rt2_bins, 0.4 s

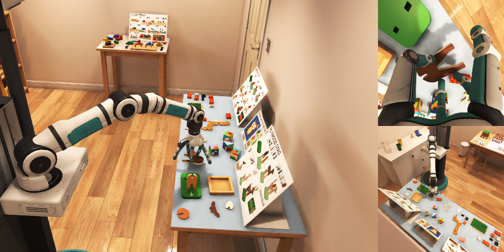R 624 446 60, 0 -1 -100, 12 99 -1, 55, tips 0 -33 145, 89 -29 145, 20 32 146, -20 30 145, -92 -30 144. Base. Camera 583 -864 1048, 1 85 -52, 100 2 5

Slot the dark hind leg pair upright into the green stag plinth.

0 121 129 138 128 128 42 191 128 128 128 128 128 128 128 128 128 128 128 128 128 128 128 128 128 128
